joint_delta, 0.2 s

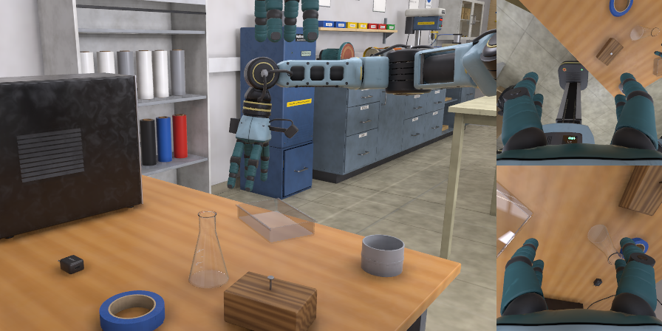R joints 49 78 -48 83 -94 83 112, 475 -502 196, 12 8 -99, 33 94 12, 112, tips 19 -66 131, 19 66 131, -19 66 131, -19 -66 131. L joints 122 -16 -87 34 -66 112 -35, 469 -83 492, 0 0 -100, 0 -100 0, 112, tips 19 66 131, 19 -66 131, -19 -66 131, -19 66 131. Torso joints 725. Camera 556 490 480, -8 -97 -25, -100 8 0

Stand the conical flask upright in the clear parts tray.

R584352469433373551567500t500500500i500500500m500500500r500500500 L500502501504501500503500
